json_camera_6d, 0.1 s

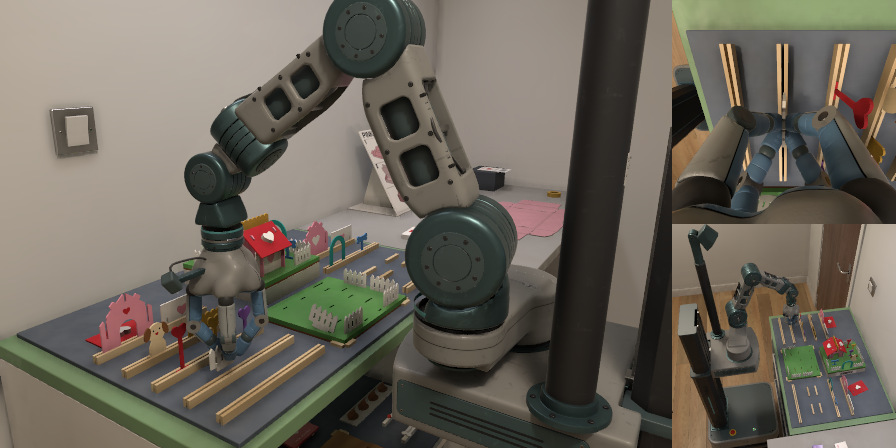R -160 183 840, 1 96 27, -19 -27 94, 4, tips 0 -12 157, 12 0 156, 0 11 156, -12 0 157. Base. Camera 470, 0 -96 -27
{"arm": {"position": [-0.160, 0.183, 0.840], "rotation": [-0.982, 0.056, -0.179, -0.187, -0.268, 0.945], "gripper": 0.004, "thumb": [0.000, -0.012, 0.157], "index": [0.012, 0.000, 0.156], "middle": [0.000, 0.011, 0.156], "ring": [-0.012, 0.000, 0.157]}, "base": [0.000, 0.000, 0.000]}

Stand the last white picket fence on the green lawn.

{"arm": {"position": [-0.148, 0.155, 0.864], "rotation": [-0.983, 0.058, -0.177, -0.186, -0.267, 0.946], "gripper": 0.000, "thumb": [0.000, -0.004, 0.152], "index": [0.002, 0.000, 0.150], "middle": [0.000, -0.002, 0.149], "ring": [0.002, 0.000, 0.149]}, "base": [0.000, 0.000, 0.000]}
